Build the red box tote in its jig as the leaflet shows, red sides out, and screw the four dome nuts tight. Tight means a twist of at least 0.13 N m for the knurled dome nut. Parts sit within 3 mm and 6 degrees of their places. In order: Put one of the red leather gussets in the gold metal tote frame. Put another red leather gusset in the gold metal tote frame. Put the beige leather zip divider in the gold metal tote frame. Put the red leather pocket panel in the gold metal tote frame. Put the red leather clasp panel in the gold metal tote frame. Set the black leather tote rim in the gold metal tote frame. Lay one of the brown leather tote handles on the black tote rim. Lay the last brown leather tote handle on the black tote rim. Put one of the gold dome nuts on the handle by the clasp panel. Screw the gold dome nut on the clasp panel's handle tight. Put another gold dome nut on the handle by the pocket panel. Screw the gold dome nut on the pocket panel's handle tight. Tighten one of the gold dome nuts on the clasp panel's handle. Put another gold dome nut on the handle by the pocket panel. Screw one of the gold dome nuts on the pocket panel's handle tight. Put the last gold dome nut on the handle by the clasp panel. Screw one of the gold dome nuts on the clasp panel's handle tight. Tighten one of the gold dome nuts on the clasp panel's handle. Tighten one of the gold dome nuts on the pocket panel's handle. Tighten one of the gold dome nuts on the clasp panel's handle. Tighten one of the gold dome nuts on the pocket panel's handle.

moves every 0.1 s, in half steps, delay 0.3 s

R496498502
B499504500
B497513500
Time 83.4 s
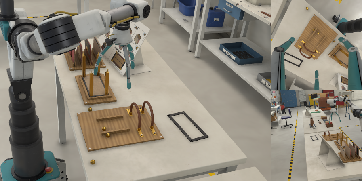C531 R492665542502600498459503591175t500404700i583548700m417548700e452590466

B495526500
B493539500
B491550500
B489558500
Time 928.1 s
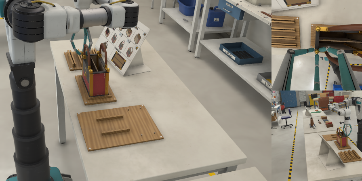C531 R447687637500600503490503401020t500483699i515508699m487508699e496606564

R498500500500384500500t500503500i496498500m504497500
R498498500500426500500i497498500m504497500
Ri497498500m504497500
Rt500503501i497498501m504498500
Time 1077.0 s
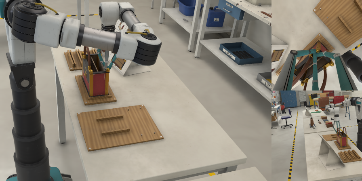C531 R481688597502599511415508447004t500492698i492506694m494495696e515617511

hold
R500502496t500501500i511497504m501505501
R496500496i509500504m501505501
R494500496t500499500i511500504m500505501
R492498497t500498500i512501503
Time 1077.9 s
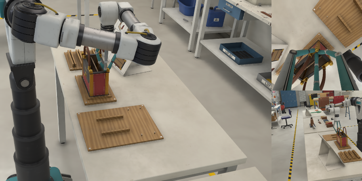C531 R480688596502599511415508447009t500488700i504509698m490505699e515617511

R492492501t500491500i507503500m493504500
Rt500494500
Rt500497500
hold
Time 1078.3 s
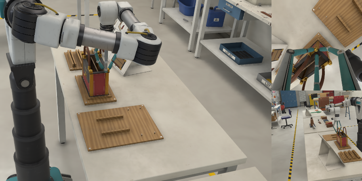C531 R479687596502599511415508447023t500481699i516509700m485509699e515617511

hold
R498492502
R498484500
R498472498
R498460494
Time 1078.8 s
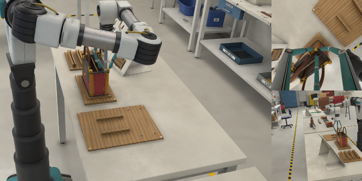C531 R479687596502599511415508447033t500477699i519512700m480511700e515616512

R499448486498494500500e507466483
R500440476498490500500
R503434462496484500500
R504430448496480498500t500497501i503501500m498502500
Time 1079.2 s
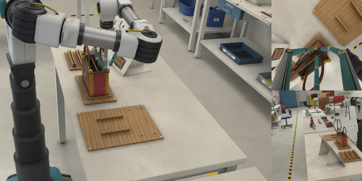C531 R479682595502599511415508447033t500477699i520512700m480511700e515615511

R504428440494478498500t500492501i508504500m493504500
R502424438494476498500t500486500i512507500m488507500
R496422444494476498500t500484500i514508500m485508500
R491418451494476500500t500483500i515509500m485509500
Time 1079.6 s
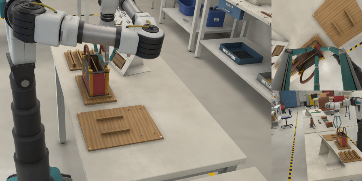C531 R480672589502600510420507440036t500475700i521512700m479512700e516608507

R485420461494476500500t500483500i516509500m485509500
R482426467494478498500t500483500i516509500m484509500
R482436475494478498500t500483500i516509500m484509500
R485448481494478498500t500487500i512507500m488507500e498456494
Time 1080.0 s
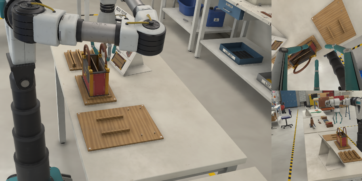C531 R480659580501600507429506430076t500455700i538522700m462522700e516602500

R489460487494476500500i507504499m493504499e497456490
R491472491494478500500
R494482496496484500500e497474492
hold
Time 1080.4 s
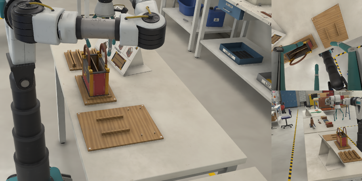C531 R478649576501600504439504421117t500435700i556532700m444532700e516595500

hold
hold
R496498500
hold
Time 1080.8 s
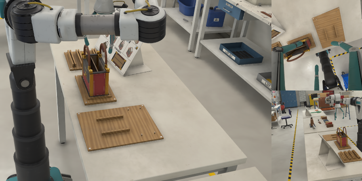C531 R478647575501600503446503416120t500434700i558533699m442533699e516590499

hold
hold
hold
hold
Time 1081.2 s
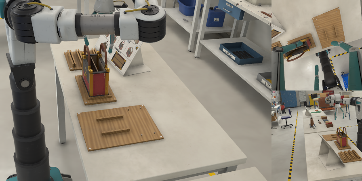C531 R478647575501600502446503416120t500434700i558533699m442533699e516589499

hold
hold
hold
hold
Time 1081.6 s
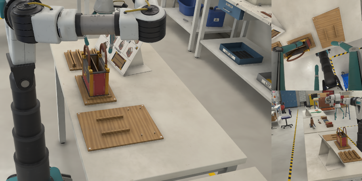C531 R478647575501600502446503416120t500434700i558533699m442533699e516589499

done
